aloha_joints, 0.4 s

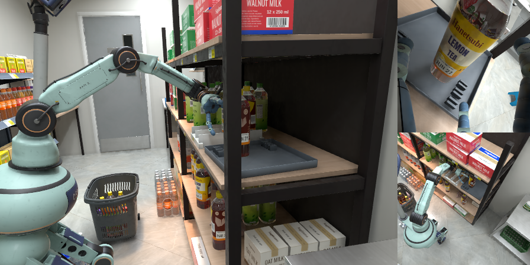R joints -16 44 65 109 -80 27, 650 -46 1017, 26 -88 -41, -96 -28 1, 142, tips 0 -82 147, 71 41 147, -71 41 146. Torso joints 221. Base. Camera 292 -1009 1204, 24 94 -24, 97 -26 -4
[-0.282, 0.775, 1.136, 1.895, -1.390, 0.464, 1.00, 0.000, -0.082, 0.147, 0.071, 0.041, 0.147, -0.071, 0.041, 0.146, 0.221, 0.000, 0.000, 0.000]

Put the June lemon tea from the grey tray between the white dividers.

[-0.213, 0.770, 1.140, 1.876, -1.328, 0.443, 1.00, 0.000, -0.082, 0.147, 0.072, 0.041, 0.147, -0.071, 0.041, 0.146, 0.221, 0.000, 0.000, 0.000]
